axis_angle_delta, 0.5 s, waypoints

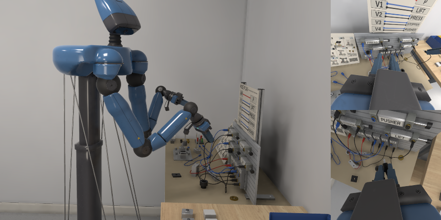R 540 118 324, 47 40 -79, 65 -76 0, 14. L 377 467 447, 92 -13 -37, -14 -99 0, 24. Base. Camera 651 -1666 785, -20 97 -17, 98 21 3

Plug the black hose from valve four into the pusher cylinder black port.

right position: 5.9 -1.0 4.0; rotation: -0.01 0.01 -1.00 24.6; gripper: 0.0
left position: 0.0 0.0 0.0
base: 0.0 0.0 0.0
